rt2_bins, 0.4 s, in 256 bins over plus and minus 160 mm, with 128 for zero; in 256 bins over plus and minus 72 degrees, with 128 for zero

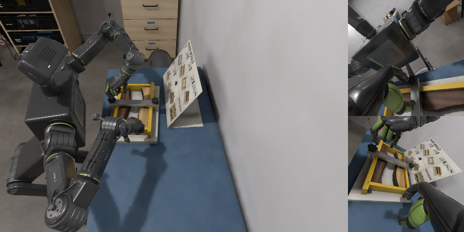R 320 -180 125, 0 0 -100, 65 76 0, 49, tips 15 15 125, 24 79 125, 7 79 125, -10 40 66, -21 39 59. L 282 75 147, 0 0 -100, 98 18 0, 54, tips 15 -12 124, 24 -81 126, 6 -82 125, -10 -41 66, -21 -39 60. Base. Camera 334 -766 946, 18 61 -77, 97 -24 4

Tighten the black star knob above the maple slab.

0 128 128 128 128 128 128 126 128 128 128 128 128 128 128 128 128 128 128 128 128 128 128 152 123 129 128 128 156 112 128 128 128 128 128 128 128 128 128 128 128 128 128 128 128 128 128 128
